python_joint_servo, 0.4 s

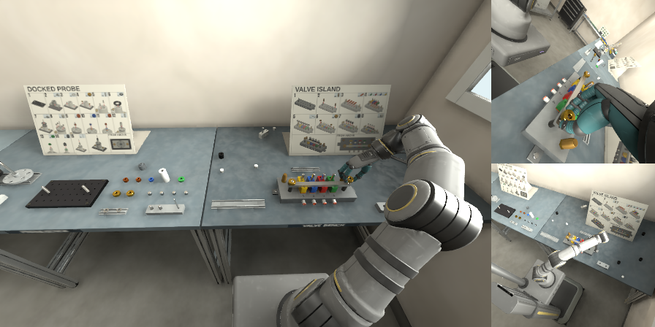R joints 59 35 28 67 16 101 -121, 412 -211 91, 0 0 -100, 2 100 0, 18, tips 14 22 105, 18 52 105, 4 53 105. Torso joints 425. Base. Camera 22 155 551, 72 -2 -69, -3 -100 0
arm.servo_j([1.025, 0.613, 0.494, 1.170, 0.274, 1.761, -2.109])
arm.gripper.move(0.018)
arm.move_thumb(0.014, 0.022, 0.105)
arm.move_index(0.018, 0.052, 0.105)
arm.move_middle(0.004, 0.053, 0.105)
torso.move(0.425)
base.move(0.000, 0.000, 0.000)

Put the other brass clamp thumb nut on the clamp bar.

arm.servo_j([1.028, 0.613, 0.493, 1.186, 0.273, 1.749, -2.116])
arm.gripper.move(0.003)
arm.move_thumb(0.015, 0.035, 0.101)
arm.move_index(0.017, 0.045, 0.104)
arm.move_middle(0.003, 0.050, 0.104)
